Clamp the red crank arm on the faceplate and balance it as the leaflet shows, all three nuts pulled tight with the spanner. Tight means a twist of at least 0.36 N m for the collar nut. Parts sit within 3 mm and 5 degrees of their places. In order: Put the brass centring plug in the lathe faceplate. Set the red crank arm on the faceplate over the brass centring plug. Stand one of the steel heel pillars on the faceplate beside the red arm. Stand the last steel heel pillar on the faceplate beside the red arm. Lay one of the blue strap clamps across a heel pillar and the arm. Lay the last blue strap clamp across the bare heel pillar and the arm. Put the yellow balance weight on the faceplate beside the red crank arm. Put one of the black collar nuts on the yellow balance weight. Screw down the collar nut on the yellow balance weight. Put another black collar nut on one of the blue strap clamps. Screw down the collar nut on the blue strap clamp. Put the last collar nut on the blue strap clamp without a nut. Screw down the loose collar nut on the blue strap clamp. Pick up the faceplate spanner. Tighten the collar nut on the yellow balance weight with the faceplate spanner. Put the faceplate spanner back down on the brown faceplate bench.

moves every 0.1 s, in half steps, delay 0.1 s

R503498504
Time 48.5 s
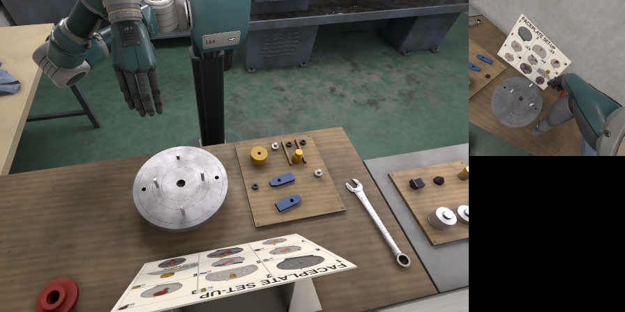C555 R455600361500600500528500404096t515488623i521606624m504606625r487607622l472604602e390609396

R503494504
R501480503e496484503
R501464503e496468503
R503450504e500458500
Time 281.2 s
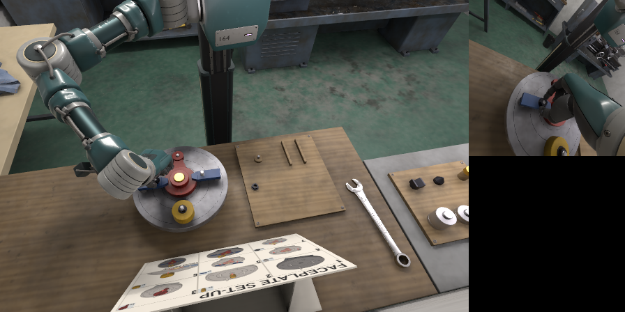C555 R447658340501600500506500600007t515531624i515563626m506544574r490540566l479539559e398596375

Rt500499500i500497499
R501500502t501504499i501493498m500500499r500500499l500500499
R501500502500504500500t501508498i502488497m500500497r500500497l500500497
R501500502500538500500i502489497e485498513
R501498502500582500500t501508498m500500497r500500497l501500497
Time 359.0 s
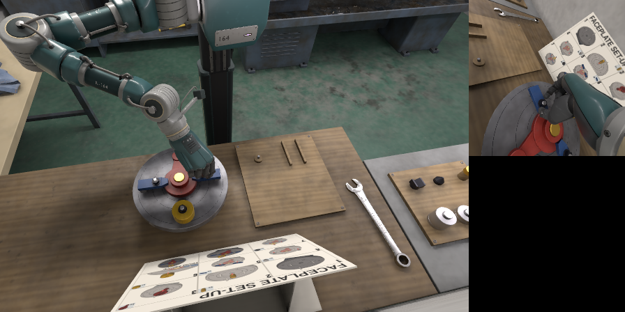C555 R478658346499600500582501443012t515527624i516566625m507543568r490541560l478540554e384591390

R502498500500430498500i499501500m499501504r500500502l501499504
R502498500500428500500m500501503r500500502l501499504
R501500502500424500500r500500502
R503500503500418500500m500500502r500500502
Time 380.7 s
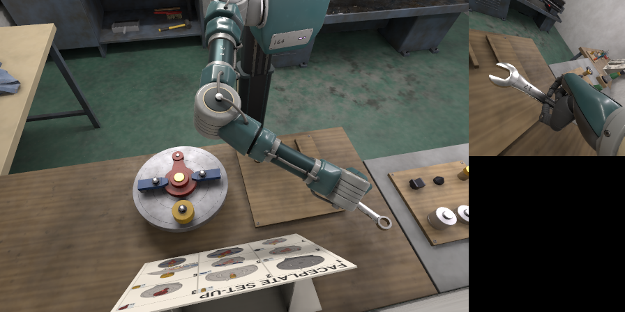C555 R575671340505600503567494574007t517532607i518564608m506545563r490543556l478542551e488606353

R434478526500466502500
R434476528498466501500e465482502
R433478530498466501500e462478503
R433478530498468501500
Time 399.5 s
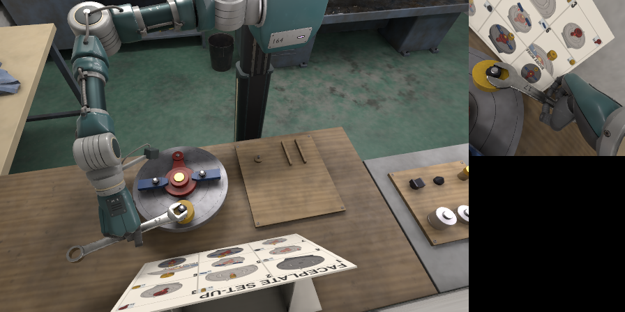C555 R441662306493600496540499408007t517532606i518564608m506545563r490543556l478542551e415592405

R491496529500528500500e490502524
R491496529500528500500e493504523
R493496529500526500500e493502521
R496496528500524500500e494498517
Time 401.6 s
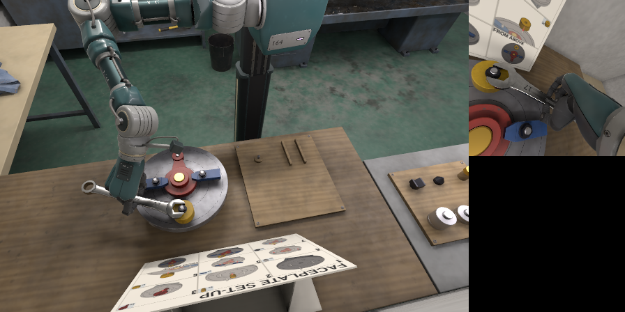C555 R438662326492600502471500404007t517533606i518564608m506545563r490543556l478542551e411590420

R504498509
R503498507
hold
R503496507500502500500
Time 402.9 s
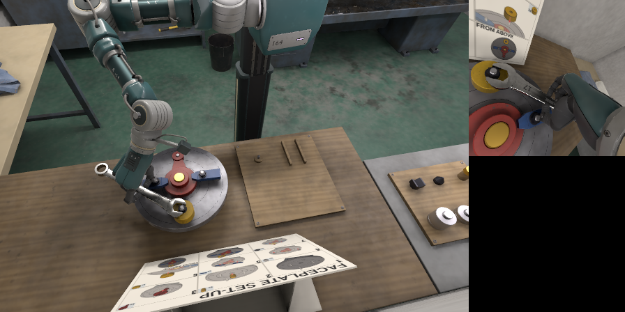C555 R440662332493600503451500413007t517533606i518565608m506545563r490543556l478542551e411590420

R502498500500496500500
R499498496500490500500
R498498491500486500500
R497496487500484500500
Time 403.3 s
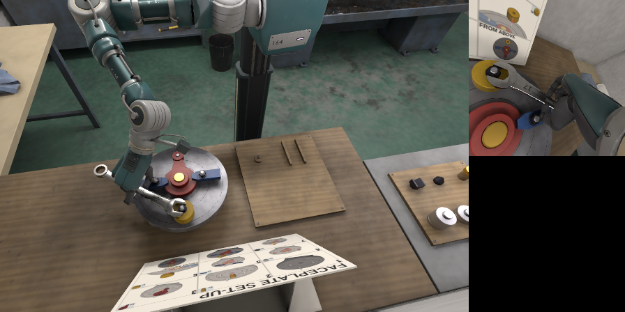C555 R439662331493600503455500410007t518532606i518564608m506545563r490543556l478542551e411590420

R497496485500484500500
R497496487500486500500
R497496493497492497500
R496494499496498493500
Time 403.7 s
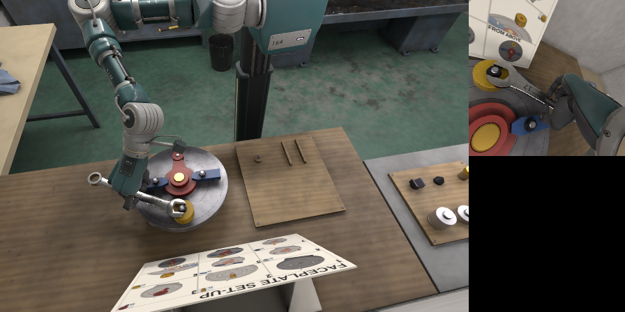C555 R438662328493600503466500406007t518532606i518564608m506545563r490543556l478542551e411590420

R495492503
R493492503
R491490502
R489486504
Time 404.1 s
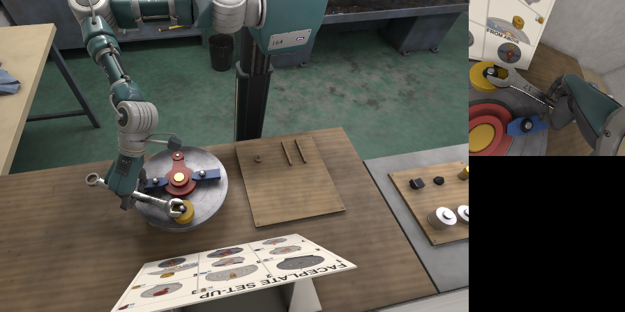C555 R436661328496600501466500406007t518532606i518564608m506545563r490543556l478542551e411589423

R491482504
R491480504
R493478504
R493474503
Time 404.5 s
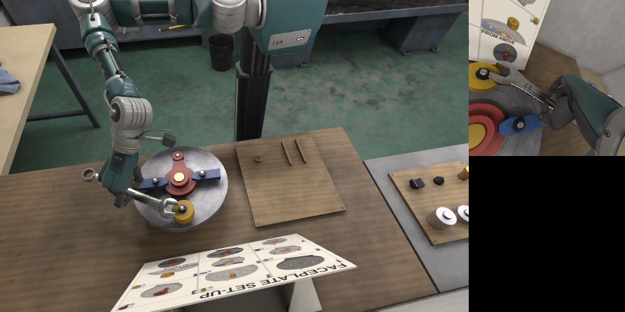C555 R434658328496600501466500406007t519532606i518564608m506545563r490543556l478542551e410589424

R495472503500498500500
R490470506500494500500
R477476509502486500500
R462484512502478500500
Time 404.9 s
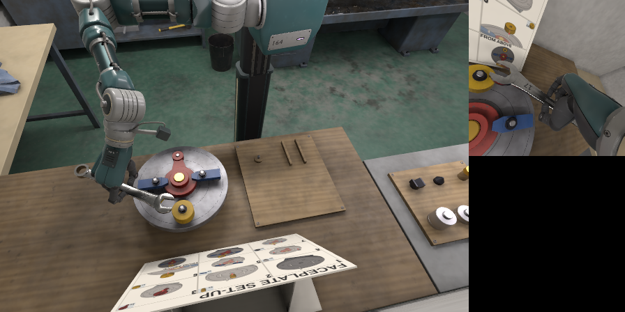C555 R431653329496600502471500404007t519532606i518564608m506545563r490543556l478542551e410588428

R452490513500472500500t500511494e498496536
R449496515500470502500e498500534
R451500515500470502500
R454502514500470502500
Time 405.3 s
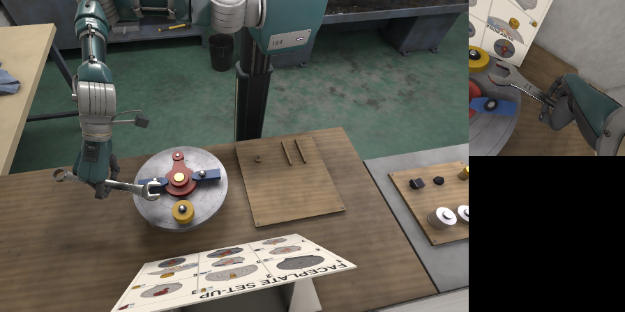C555 R420652331495600501492501400007t518532606i518564608m506545563r490543556l478542551e409587435

R458506511500474502500
R467512509500480502500
R482518508500488502500
R494518507500494502500
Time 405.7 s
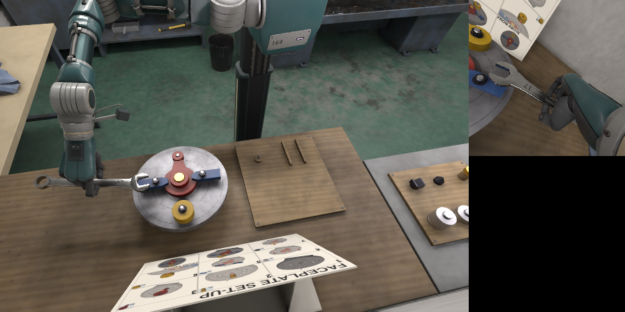C555 R413655333494600500507501400007t518532606i518564608m506545563r490543556l478542551e410587437

hold
R504500501
hold
hold
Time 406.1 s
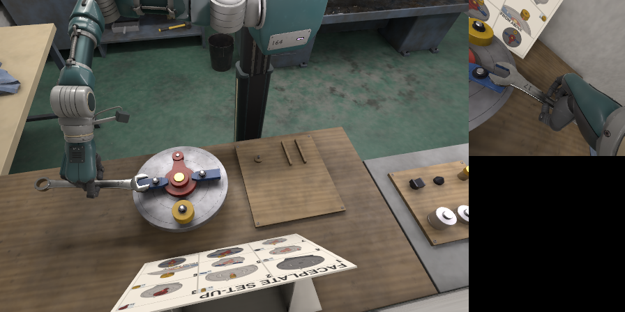C555 R412657333493600500508500400007t518532606i518564608m506545563r490543556l478542551e409587437

R503502503499498498500i502489495
R505506505495496497500
R505508505493496496500
R505510505493498496500
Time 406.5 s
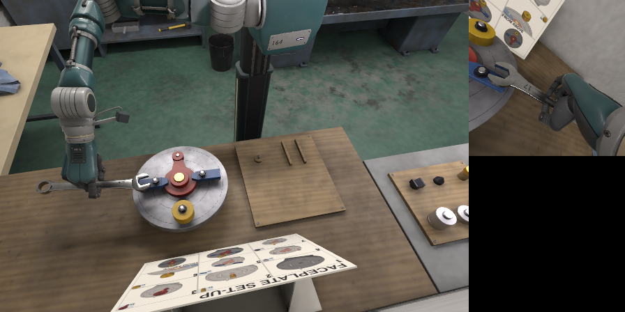C555 R413658333495600497510498401007t518532606i519564608m506545563r490543556l478542551e410587438

R505510505
R503508503498498500500
R504506501
hold
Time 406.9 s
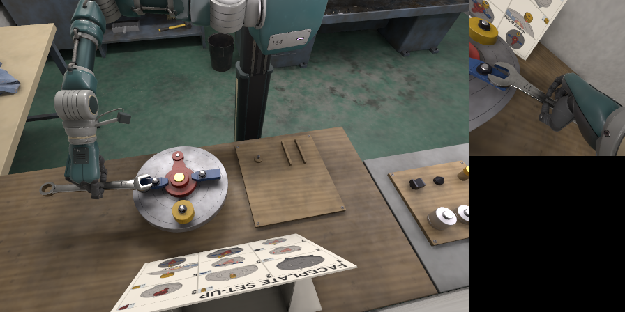C555 R413661334496600495511495401007t518532606i519564608m506545563r490543556l478542551e410587438

hold
hold
R501500502
R504504501
R504504501
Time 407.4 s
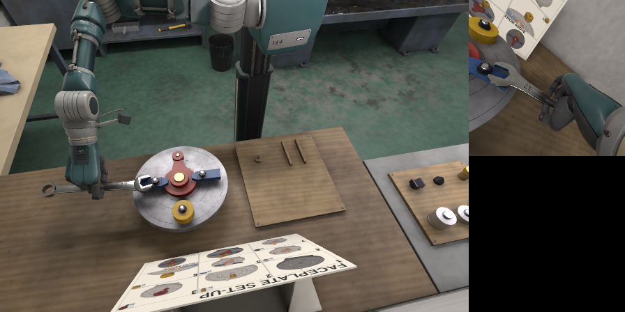C555 R413662334496600495512495401007t518532606i519564608m506545563r490543556l478542551e409588438

R506502501
R509500504
R511498505t500511495i501488494
R511496505
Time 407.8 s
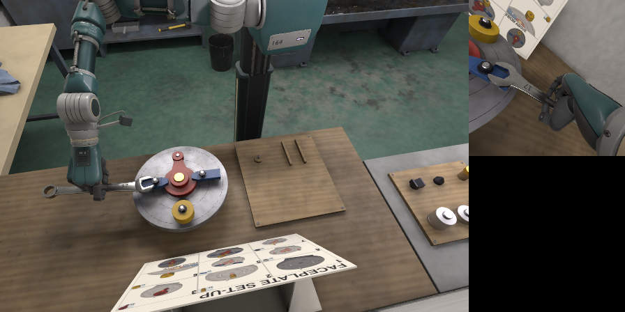C555 R414663334496600495512495401007t518532606i519564608m506545563r490543556l478542551e409587438

R513496505
R513496507
R513496507
hold
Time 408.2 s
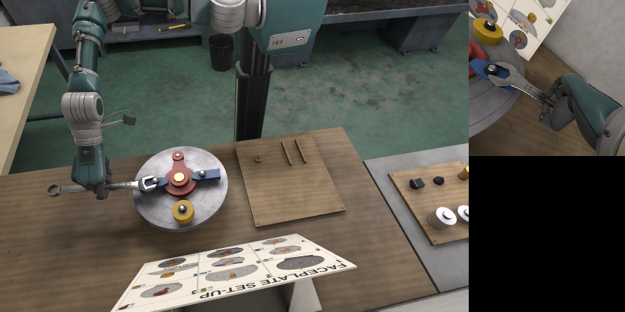C555 R416663335496600495511495401007t517532606i517564608m506545563r490543556l478542551e410587439

hold
hold
R504498501501500504500
R505498503504502509500
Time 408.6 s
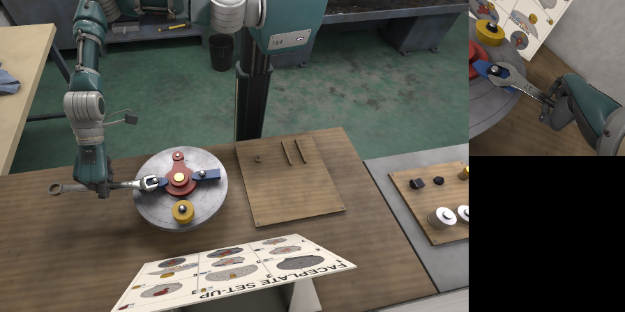C555 R416663335496600495511495401007t517532606i517564608m506545563r490543556l478542551e410587438

R504496509502508509500
R503496515501514504500
R501496521500518500500
R501498523500520500500
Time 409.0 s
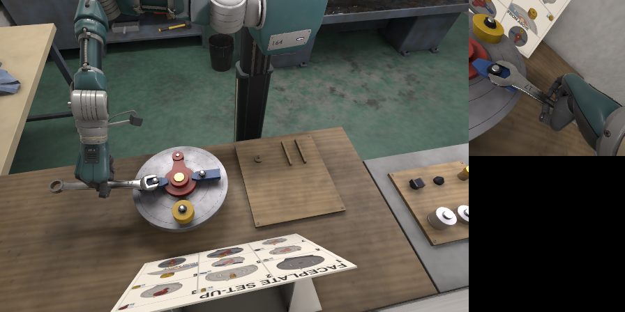C555 R416663336491600497506497400007t517532606i518564608m506545563r490543556l478542551e410586439

R502498525500522502500e501508523
R502498527500524502500
R503496530500524500500
R505496532500526500500
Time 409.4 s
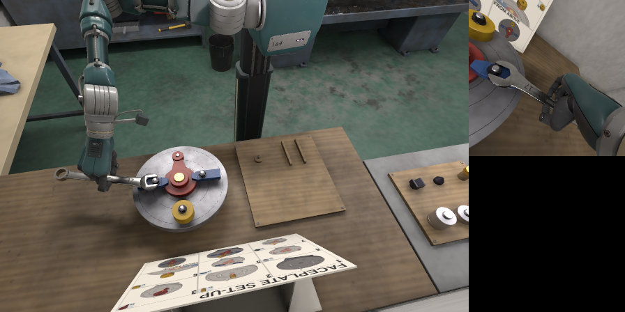C555 R416663342491600498487497401007t517532606i517564608m506545563r490543556l478542551e410587445

R507498532500528500500
R509500531500528500500
R510498529500526500500t501505498i501494497l500500501
R512496527502526500500t501502500i501497499m500500502r500500501
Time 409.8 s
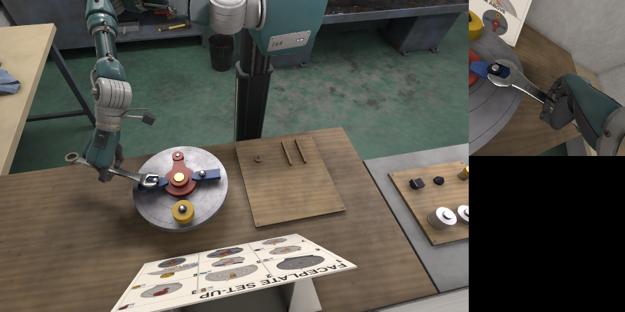C555 R417663348491600500470497405002t517535605i518561607m506545563r490543556l478542551e410588448

R512498526501526502500t500502499i500498499m500499503r500499503l501499503
R513500524500524502500m500499504r500499504e500510502
R513498522500522500500e499512504
R514498520500520500500m500500503r500499502l501499502
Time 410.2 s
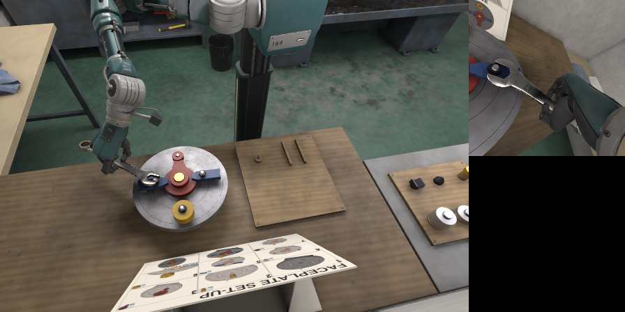C555 R419663353491600502452497412004t518533607i518561608m506544566r490542559l478541553e410589450

R512500517502518500500t500505497i501496498
R511498513502516500500t500505498
R508496508
hold
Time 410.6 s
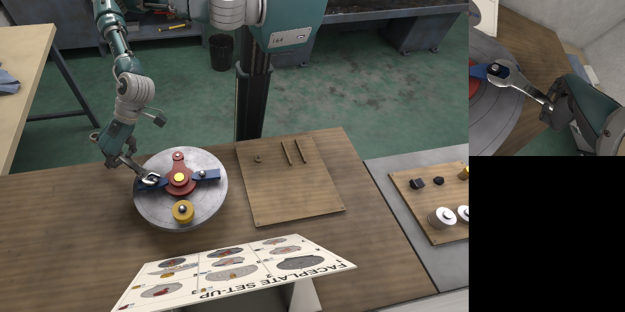C555 R421663357491600503440497420004t518533607i518562608m506544569r490541561l479540555e410590450

hold
R502498500
hold
hold
R502498499
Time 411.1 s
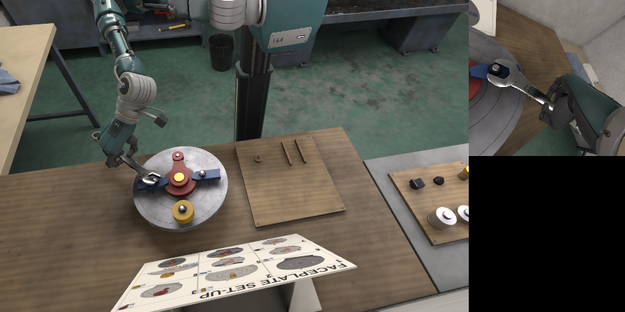C555 R422663357491600504439498421004t518533607i518562608m506544569r490541561l479540555e410590450

R504500499
hold
hold
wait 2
R502496500500502500500
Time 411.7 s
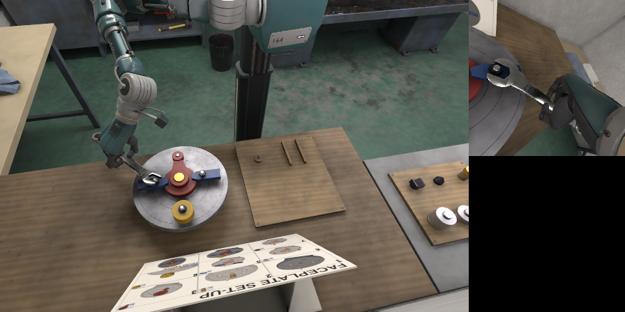C555 R422663357491600504439498420004t518533607i518562608m506544569r490541561l479540555e410590449

R500496502497502497500
R500496502495500495500
R497494505
R495494505t500503498i500497499
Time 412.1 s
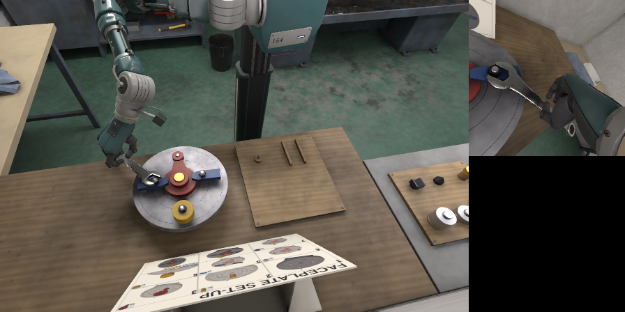C555 R421662358494600501439497421000t518537605i519558606m506544569r490541561l479540555e411590452

R491494504t500502499m500500499r500501499l500500499
R490490506t500499502i500498502m500500506r500499505l500499504
R490484506t500500502i500498502
R492482506t499502502i500497502m500500505
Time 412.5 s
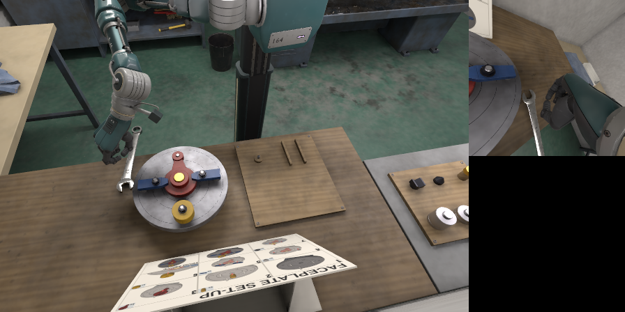C555 R419661358494600501439498421000t518538605i519556607m506543571r490540563l479539557e411590453

R493480504t499504500i500496500
R495480503t500504500i501496500
R496476499500498500500t501502498i501496498
R493474494502496499500t501507496i501493496m500500497r500501498l500501498
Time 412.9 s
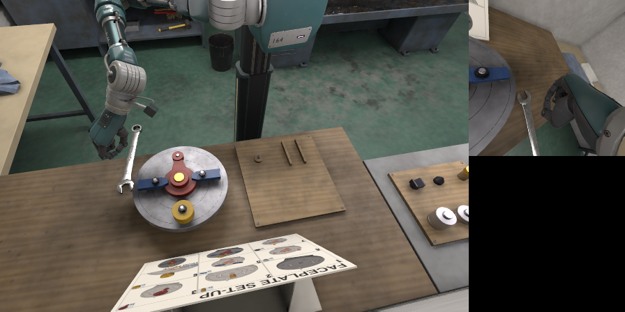C555 R417656359494600501439498421000t517541606i519553608m506543574r490540566l479539559e412588456

R475480482505488497500t502511493i502489493r500500497l501500497
R460492470507480496500m500500497r500500497l501501497e496498481
R449504463509476496500m500500497r500500497l501501498e495498470
R443512462511474496500m500500497r500500497l501501498e493496459
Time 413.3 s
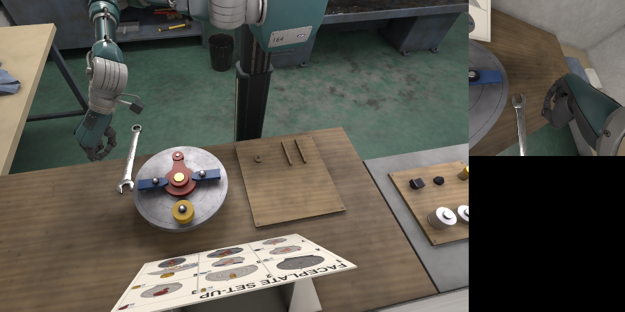C555 R411653355497600505448503415000t517541606i519552608m506544571r490540562l479540556e411588455

R443514462511474496500m500500497r500500497l500500498e494500455
R444510460511472498500m500500497r500500497l500500498
R443514462513472499500m500500497r500501497l500500498
R443518462512474501500m500500497l500501498
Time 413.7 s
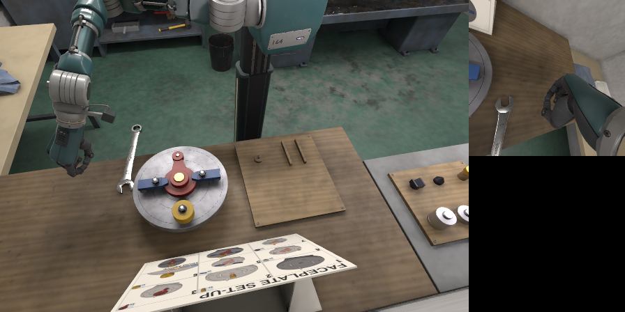C555 R398656346497599514467512407000t517541606i519552608m507544567r490540559l479540554e410587445

R445530462510474500500m500500497r500501498l500501498
R449540465510474500500m500501498r499501499
R455548471510478502500m500501498r499501499l500501499
R466554478508482502500m500501499r500501499
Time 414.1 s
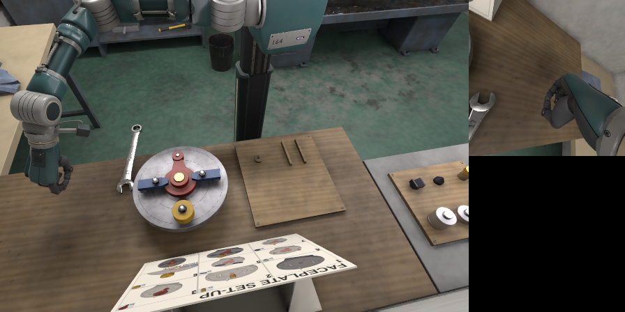C555 R386664338495597522485521403000t517541606i519552608m507544564r490541557l478541551e410589431

R475558484506486501500r500501499
R484560490504490501500r500501499
R493558494
R498554500500498502500
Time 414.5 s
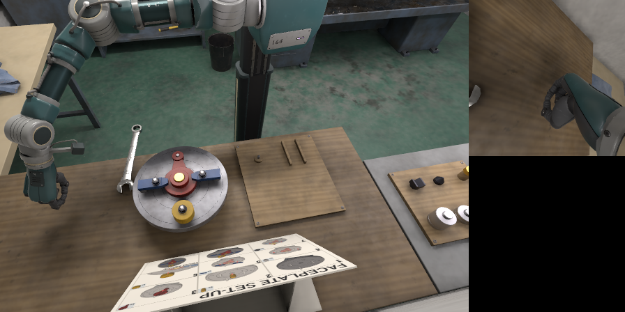C555 R380679335492596526494525403000t517541606i519552608m507545563r490543556l478542551e412592416

R500542502
R501526504
R503512505
hold
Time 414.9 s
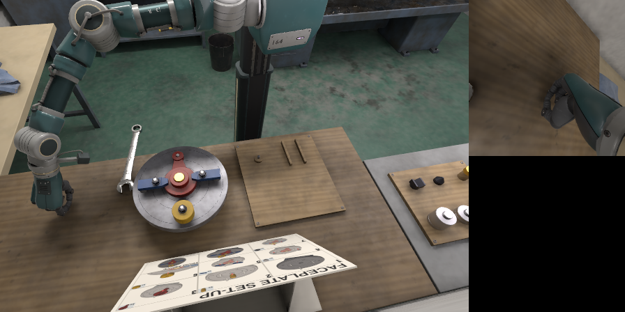C555 R379686335492596526494525403000t517541606i519552608m507545563r490543556l478542551e413593412

hold
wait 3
R505494505
hold
hold
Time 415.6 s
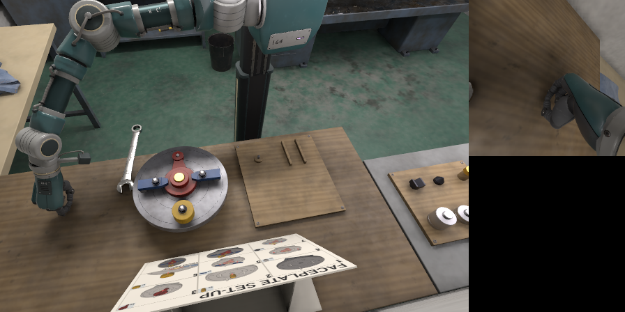C555 R380686335491596525494525403000t517541606i519552608m507545563r490543556l478542551e413593412

R503496503
hold
R505496505t502510494
R513490515498510500500t501504498i501497496m500500502r500499502l500499501
R521482525494524499500t500491500i499509499m500499504r500498506l501499503
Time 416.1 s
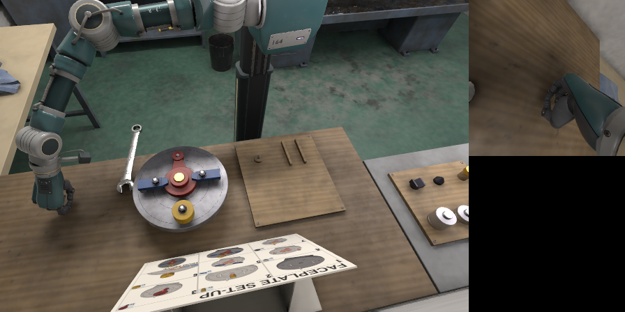C555 R381685336492596525491525403000t517541606i519552608m507545563r490542556l478542551e412592415

R527482535492532500500t499484500i498516499m500497508r500497506l501497506
R530490538492534500500t499483502i498517501m500499508r500499507l501498507
R532494538492536500500t499488502i498511501m500500506e491488545
R532496538492538500500t500494500m500501504r500501503e494492544
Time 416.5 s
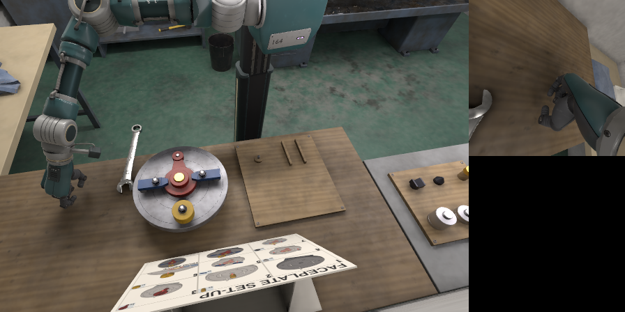C555 R386683342497598521471519406014t517526607i517569607m507543572r490540564l479539558e410589423

R533496536490538500500i500502500l500500501
R532496538492538500500r500500501
R532496538491538502500
R533496536491538504500
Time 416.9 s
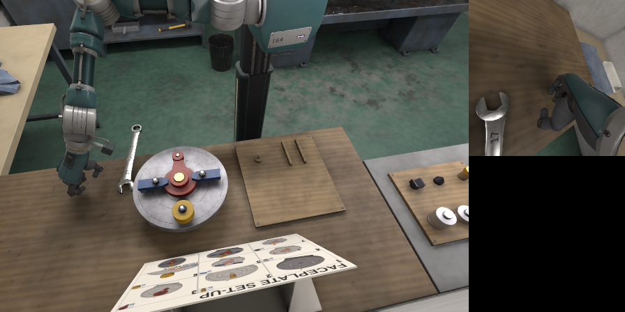C555 R392682350502599514446513417020t517522606i517572607m507543574r490540566l479539559e409587433

R533496536491538504500
R532496538493538503500
R532496538493536503500
R534496539493536504500e501514523
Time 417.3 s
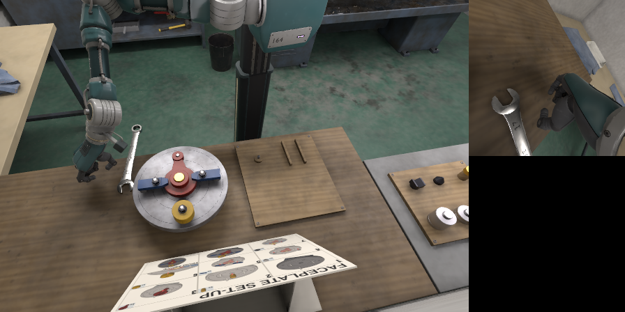C555 R399681358502600508424506435020t517522606i517572607m507543574r490540566l479539559e410587441

R534496539494538507500e500516516
R534498537494538507500e499510504
R533498534494536507500
R533498534494536507500
